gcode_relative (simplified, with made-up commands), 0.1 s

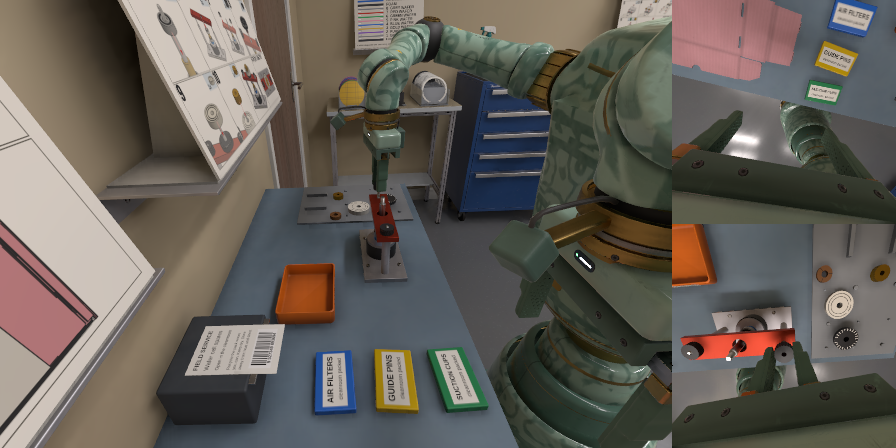R 445 -195 142, 0 0 -100, 14 -99 0, 25. L 346 272 188, 0 0 -100, 0 -100 0, 110. Base. Camera 531 438 434, 2 -85 -53, -100 1 -4

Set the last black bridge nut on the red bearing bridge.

T1 G91 G1 X0.1 Y-0.1 Z-2.1 A0.0 B0.0 C0.0 S15.7
